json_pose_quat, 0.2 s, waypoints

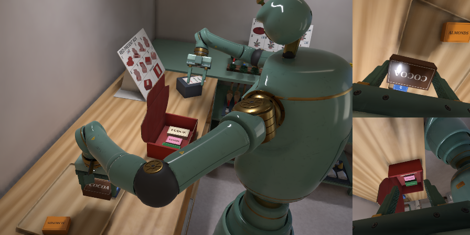R 478 -183 1001, -18 54 -82, -94 -33 -1, 55. L 435 472 898, 1 0 -100, 91 41 1, 88. Base. Camera -74 860 1597, 43 -70 -56, -83 -55 5
{"right": {"position": [0.478, -0.183, 1.001], "rotation": [0.177, -0.777, 0.552, 0.244], "gripper": 0.055}, "left": {"position": [0.435, 0.472, 0.898], "rotation": [0.004, 0.545, 0.838, 0.005], "gripper": 0.088}, "base": [0.000, 0.000, 0.000]}

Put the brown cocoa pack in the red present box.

{"right": {"rotation": [0.177, -0.779, 0.552, 0.241]}, "left": {"position": [0.347, 0.388, 0.928], "rotation": [0.002, 0.539, 0.842, -0.002], "gripper": 0.080}, "base": [0.000, 0.000, -0.001]}
